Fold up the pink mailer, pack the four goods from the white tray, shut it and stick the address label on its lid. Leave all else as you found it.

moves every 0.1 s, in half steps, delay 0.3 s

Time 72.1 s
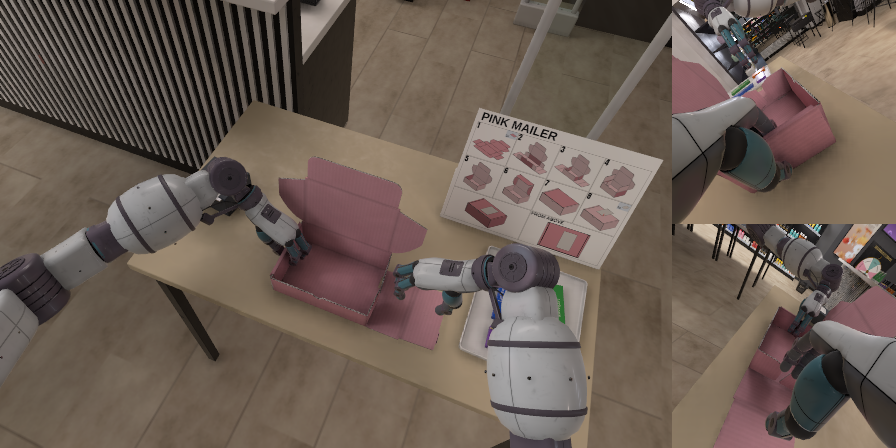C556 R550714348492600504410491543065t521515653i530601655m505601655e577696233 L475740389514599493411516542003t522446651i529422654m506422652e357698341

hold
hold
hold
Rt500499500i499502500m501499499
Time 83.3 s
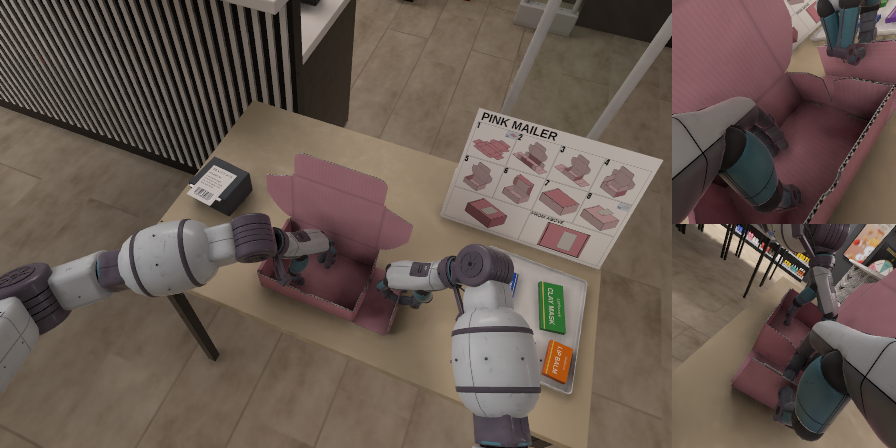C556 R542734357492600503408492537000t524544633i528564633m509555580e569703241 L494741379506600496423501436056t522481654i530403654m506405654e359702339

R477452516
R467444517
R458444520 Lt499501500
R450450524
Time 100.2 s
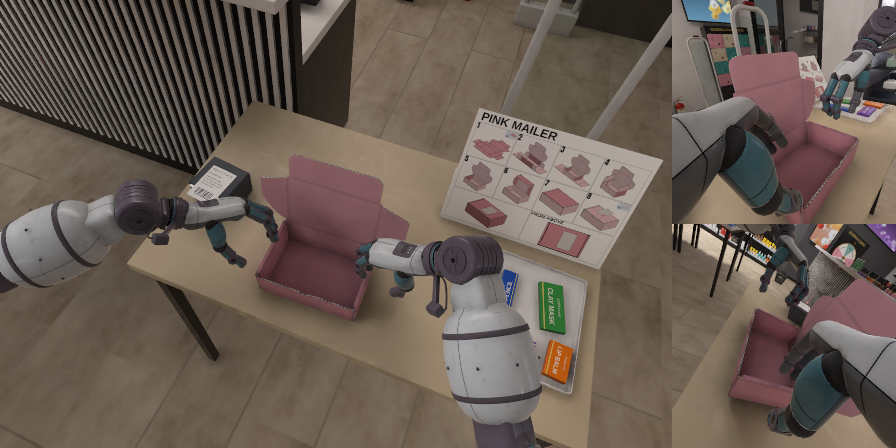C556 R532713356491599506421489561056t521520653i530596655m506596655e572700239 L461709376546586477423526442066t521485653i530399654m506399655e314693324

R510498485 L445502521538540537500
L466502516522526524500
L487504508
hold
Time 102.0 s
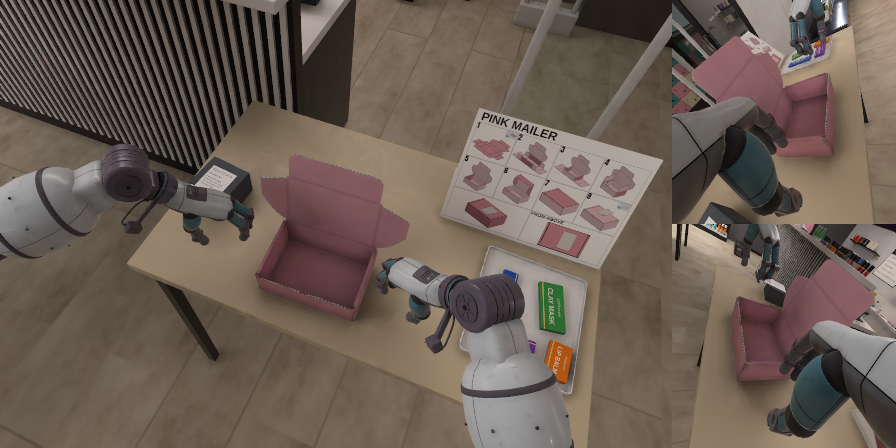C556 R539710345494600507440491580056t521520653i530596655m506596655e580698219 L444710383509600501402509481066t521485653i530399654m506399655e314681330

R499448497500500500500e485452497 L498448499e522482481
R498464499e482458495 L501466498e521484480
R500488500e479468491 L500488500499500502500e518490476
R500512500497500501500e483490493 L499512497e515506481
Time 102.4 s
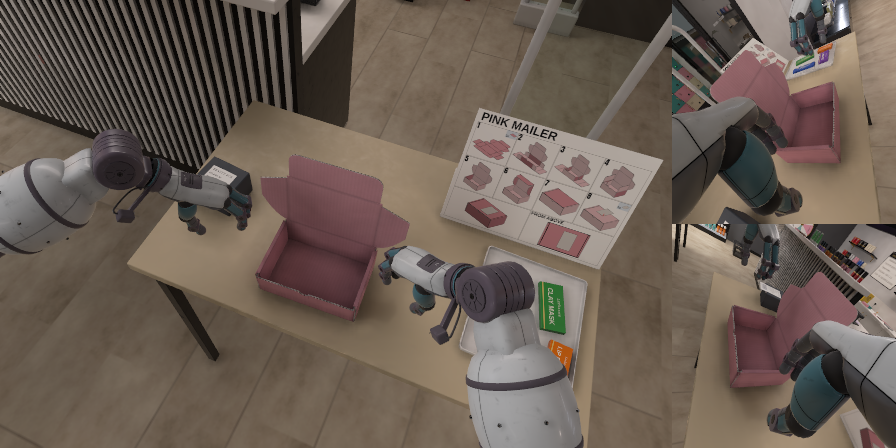C556 R540698345495600508440490580056t521520653i530596655m506596655e577689220 L444698383510599502402510482066t521485653i530399654m506399655e318679327

R498516499 L499514497499500502500e508512491
L500510500499500502500
hold
hold
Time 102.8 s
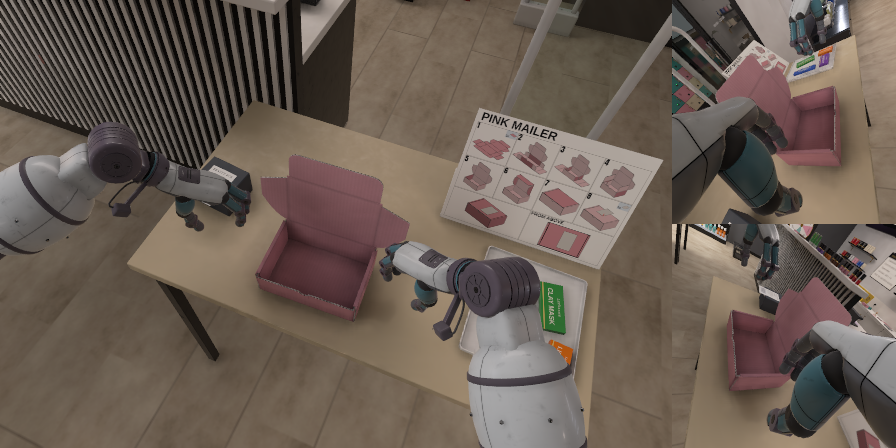C556 R540697345494600507440491580056t521520653i530596655m506596655e574685219 L444697382509600502402509482066t521485653i530399654m506399655e321678324

R521514509499528502500t500499500i500501500m500501500
R542528520497556501500t500496500i500504500m500504500
R555536525497572501500t500493500i500507500m500507500
R554534527500572500500
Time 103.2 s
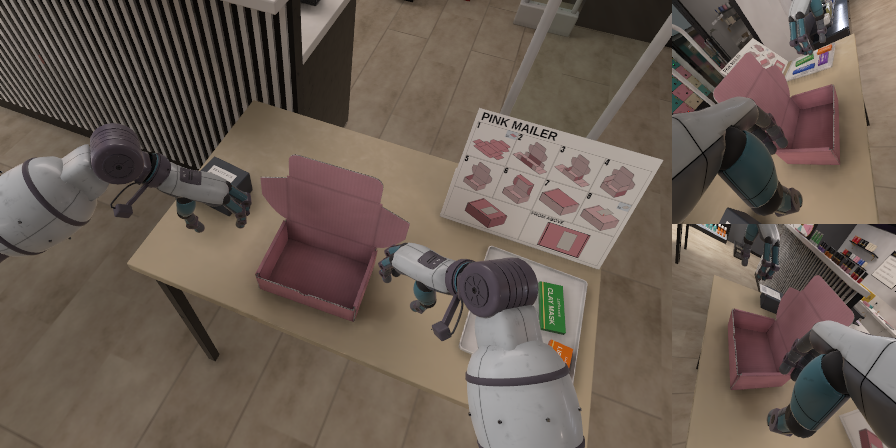C556 R540698345494600507441491580056t521520653i530596655m506596655e574686219 L444697383509600501402509482066t521485653i530399654m506399655e322679324

R553534525500572500500
R552534527500572500500
R554532527498574499500
R558530524499574497500
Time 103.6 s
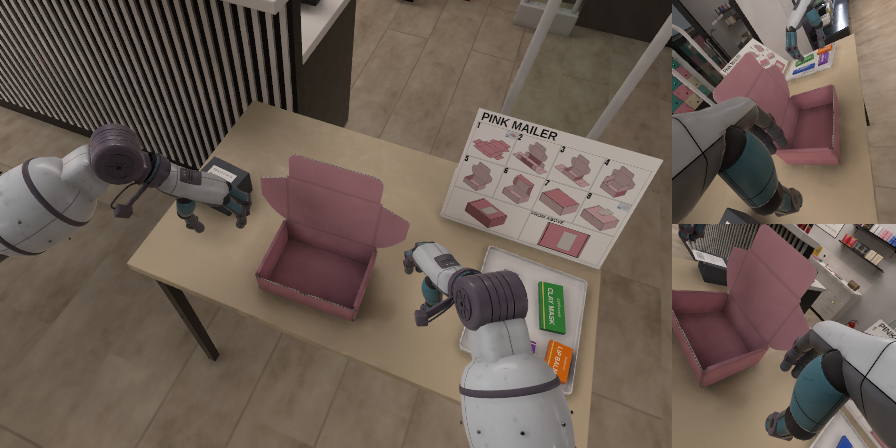C556 R552706351497600507492493599069t521514653i530603655m506603655e573690215 L444697383509600501402509482066t521485653i530399654m506399655e321679324

R565528522499574497500 L500500500
R575528517499572497500
R599526513498572499500
R625522511497572498500
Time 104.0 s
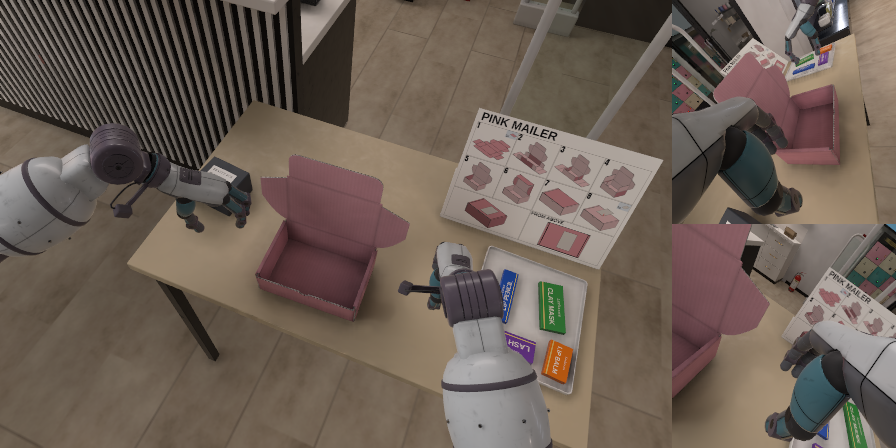C556 R564712356499600506541494591069t521513653i530603655m506603655e568695220 L444697383509600501402509482066t521485653i530399654m506399655e321679324

R640518506497574498500
R642514503497574498500
R643512499497574498500e492476562
R644508497498572496500e494462570
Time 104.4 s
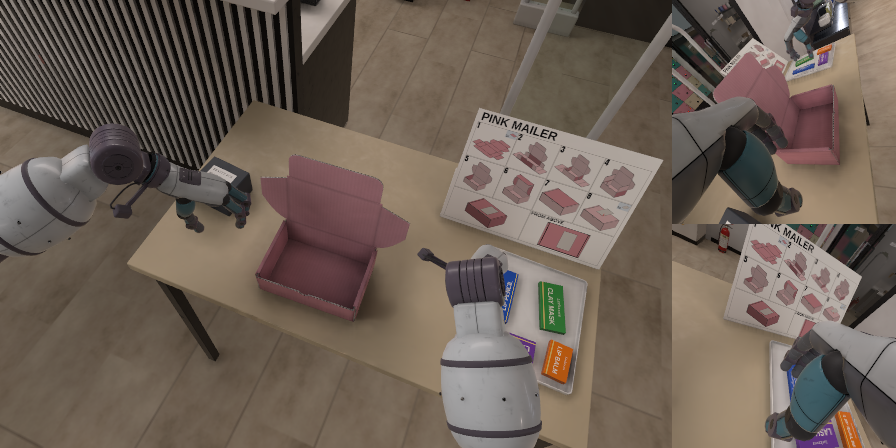C556 R587716358501600504580497560069t521513653i530603655m506603655e563696229 L444697383509600501402509482066t521485653i530399654m506399655e321679324

R644508497498572496500e490452580
R641508498498570496500e487440592
R624530498497560498500
R598550500497550498500
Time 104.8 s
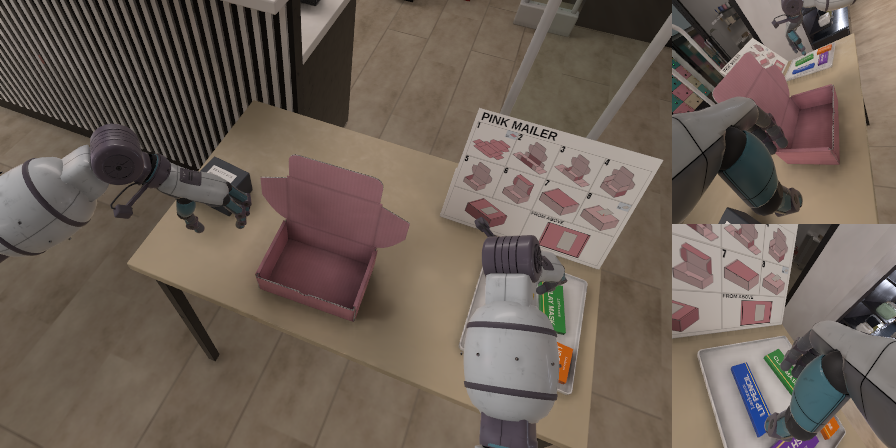C556 R612719358502600502598498520069t521513653i530603655m506603655e562692239 L444697383509600501402509482066t521485653i530399654m506399655e321679324

R558542500498530496500
R524516499
R504500498501502496500
hold
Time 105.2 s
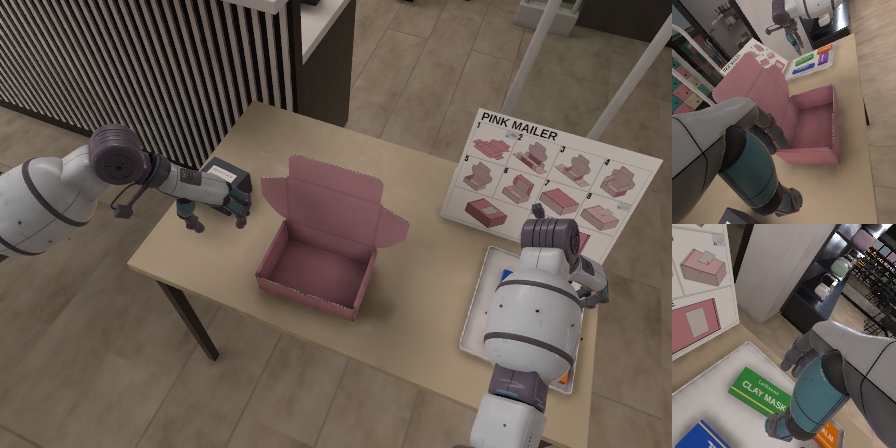C556 R636726358501600499598499479069t521513653i530603655m506603655e557678260 L444697383509600501402509481066t521485653i530399654m506399655e321679324

hold
hold
hold
hold
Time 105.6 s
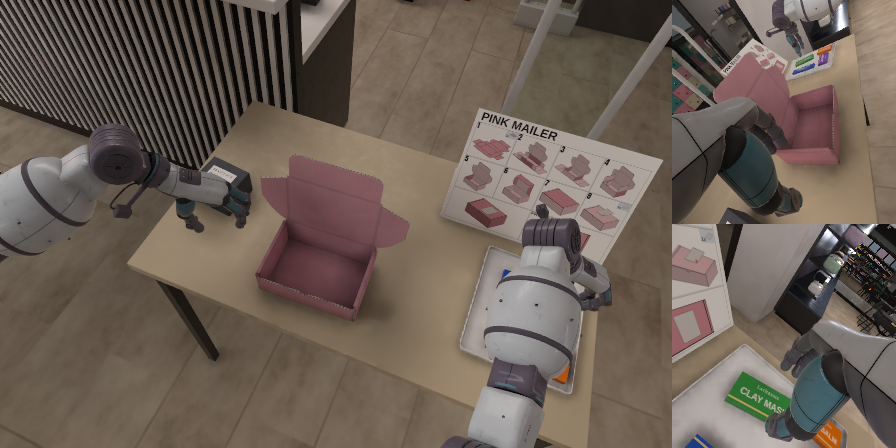C556 R636726358502600499598497479069t521513653i530603655m506603655e557678260 L444697382509600502402509482066t521485653i530399654m506399655e321679324

hold
R502516501500502500500
R503536499
R503552499500502500500
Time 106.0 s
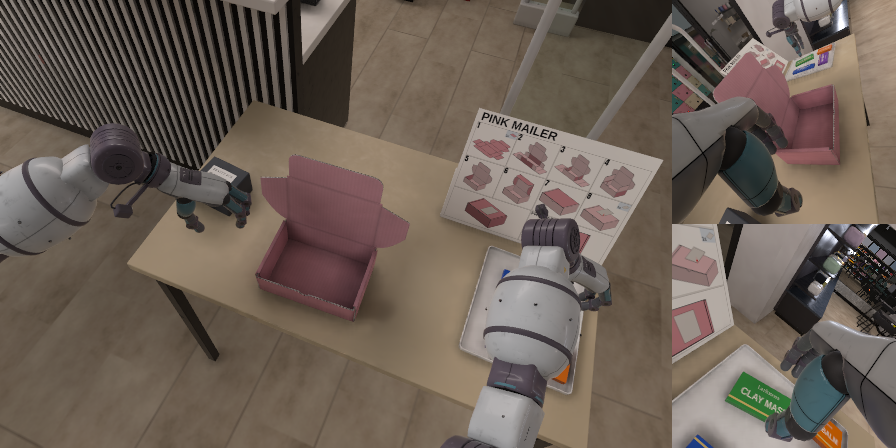C556 R636727358503600499598497479069t521513653i530603655m506603655e557679260 L444697383509600501402509482066t521485653i530399654m506399655e321679324

R503552499501502498500
R502546501
R499538502
R498528499
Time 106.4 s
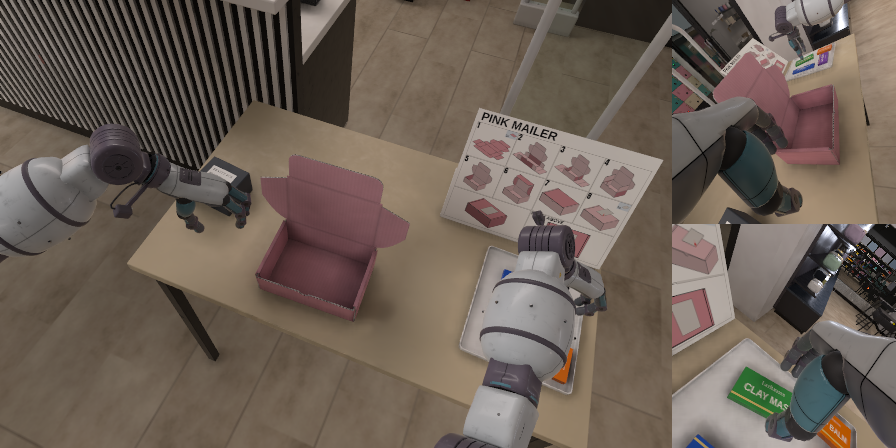C556 R637734358503600499597497477069t521513653i530603655m506603655e556679261 L444697383509600501402509482066t521485653i530399654m506399655e321679324

R500520500
hold
R500506500
hold
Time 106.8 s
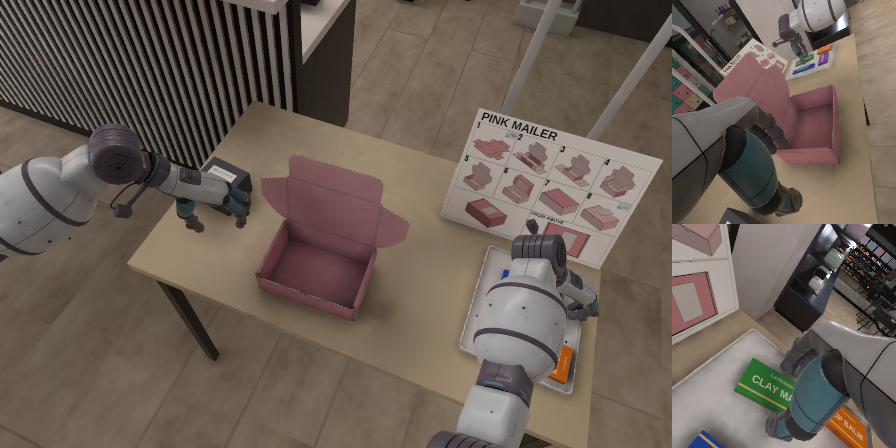C556 R637741358503600499597497477069t521513653i530603655m506603655e554681262 L444697383509600501402509482066t521485653i530399654m506399655e321679324

hold
hold
Rt500506500i500497500m500496500
Rt500509500i500493500m500493500
Rt500512500i500490500m500490500
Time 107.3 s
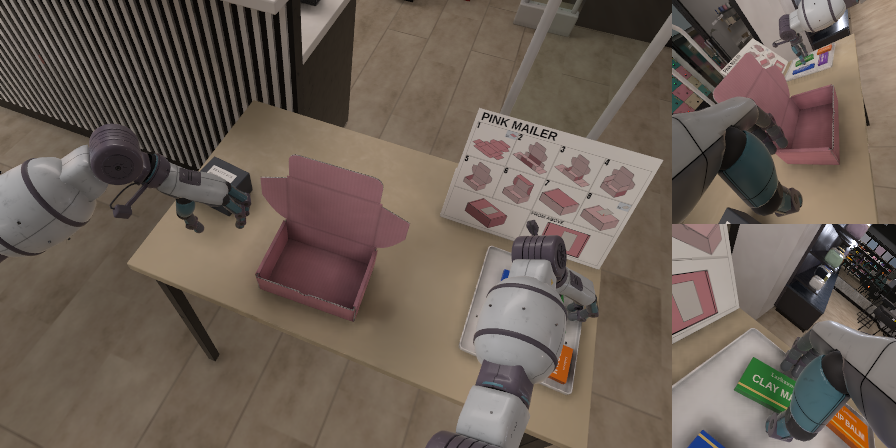C556 R637741358503600500597497477070t521513653i530603655m506603655e554681262 L444697382509600501402509482066t521485653i530399654m506399655e321679324

Ri500494500m500495500
Rt501504500i500495500m500495500
Rt501501500i500498500m500499500
Rt501508499i500494499m500497499
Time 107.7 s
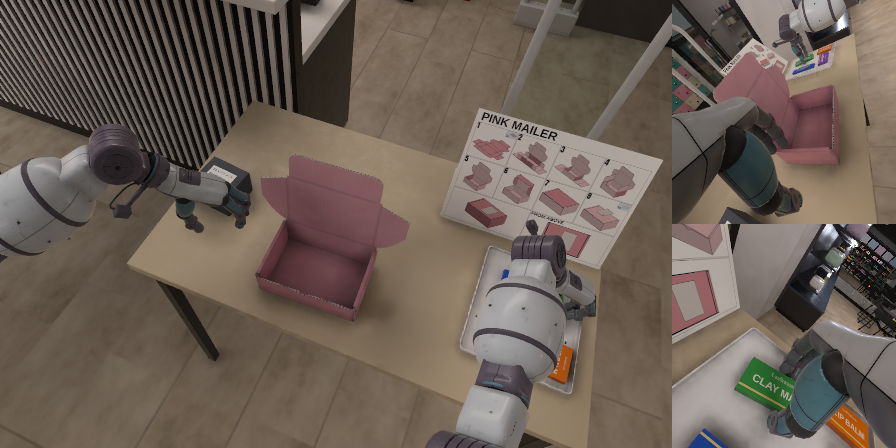C556 R637741358502600500597498477055t521519653i530595655m506595655e554681262 L443697382509600501402509482066t521485653i530399654m506399655e321679324

Rt501515498i500492498m500496498
Rt501517498i500491499m500496499
Rt501518497i500490498m500494499
hold
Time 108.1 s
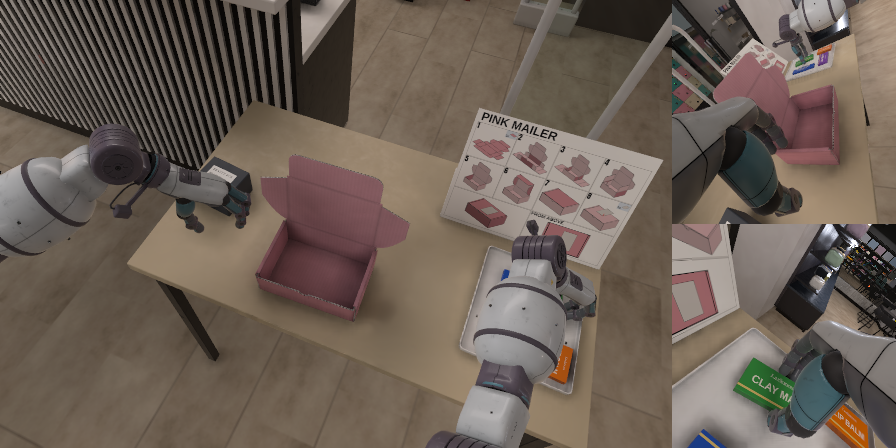C556 R637741358502600500597498477053t521520653i530592654m506593654e554681262 L444697382509600501402509482066t521485653i530399654m506399655e321679324

hold
Ri499490499m500494499
hold
hold
hold
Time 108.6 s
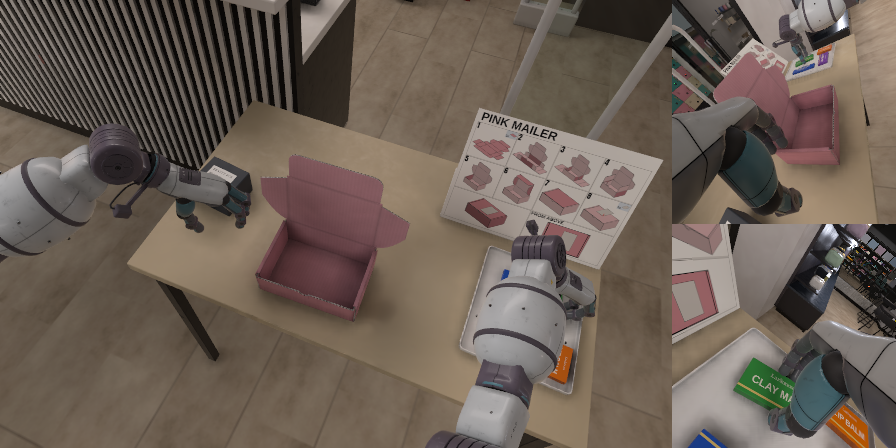C556 R637741358503600500597498477051t521521653i530592654m506592654e554681262 L444697382509600501402509482066t521485653i530399654m506399655e321679324

R503494499
R503472499
R488440499500496500500
R463410502500490500500
R425416501500478500500e521530447
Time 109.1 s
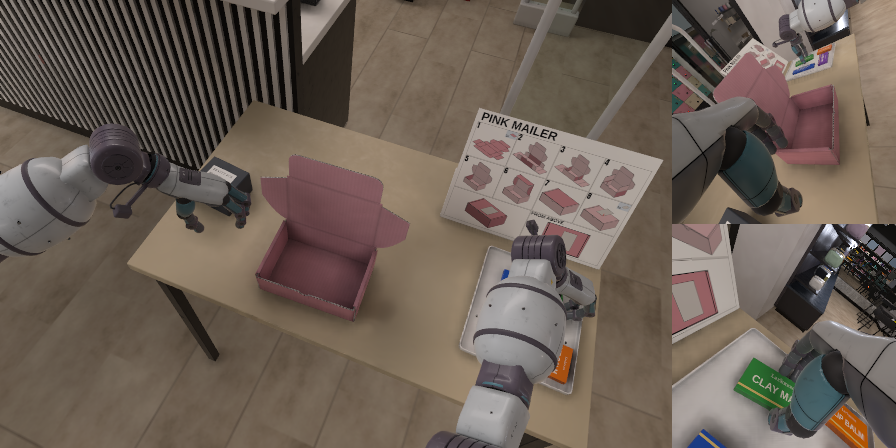C556 R637740358503600500597497477050t521521653i529592655m506592655e554681262 L444697383509600501402509482066t521485653i530399654m506399655e321679324

R388444502499466502500e515548433
R363472500497458501500e507558432
R352480502499456502500e498556441
R348476505499456502500e496544452
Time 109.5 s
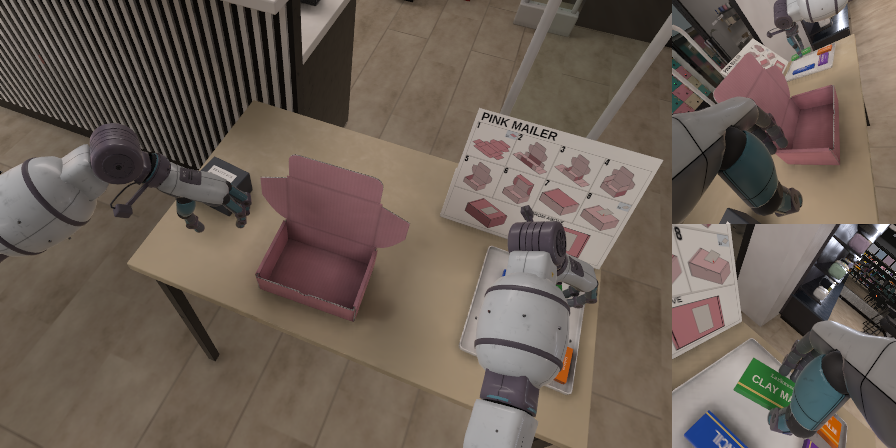C556 R627725358504600501599496487050t521521653i529592655m506592655e557684255 L444697383509600501402509482066t521485653i530399654m506399655e321679324

R349476503498456503500e494534462
R349482503498456503500e490530472
R350482506499456504500e487526479
R347486509498454503500e485522490
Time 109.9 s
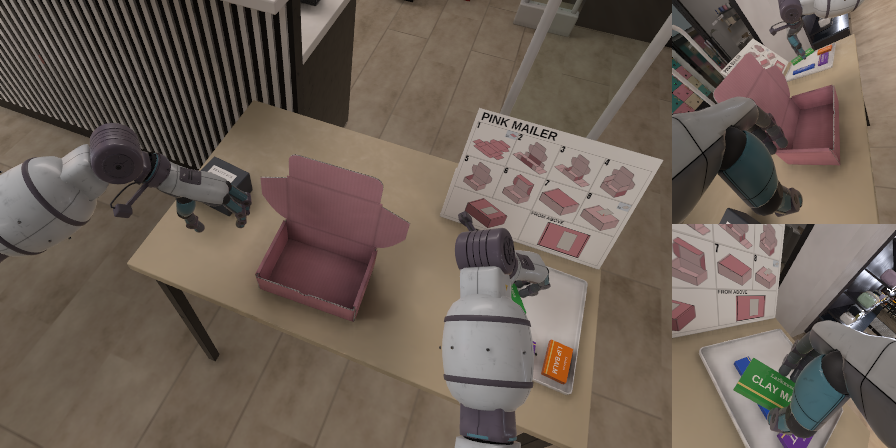C556 R594719359505600501598495521050t521521653i529592655m506592655e558697241 L444697383509600501402509482066t521485653i530399654m506399655e321679324

R347488516498454503500e482520502
R350492523498454503500e477518513
R351498528498456503500e471516522
R351500533498456503500e468512529
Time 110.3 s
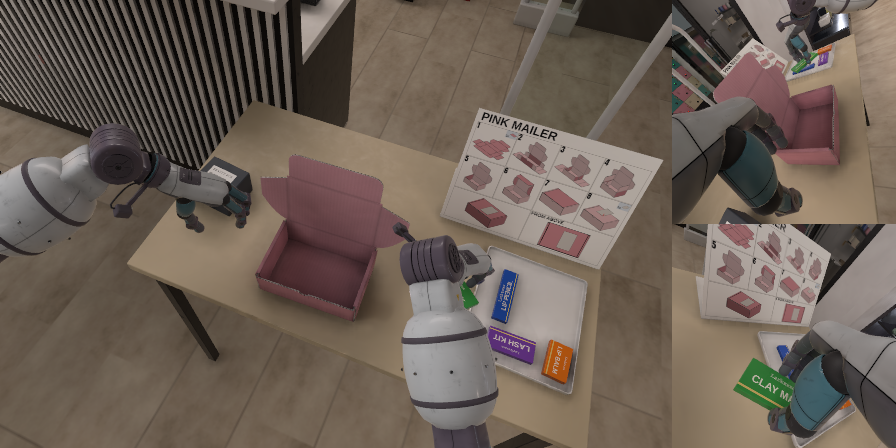C556 R564716360504600502587495550050t521521653i529592655m506592655e555701238 L444697382509600501402509482066t521485653i530399654m506399655e321679324

R349502536501456503500e465510534
R352502538501456503500
R351504540501454503500
R354508540499454502500
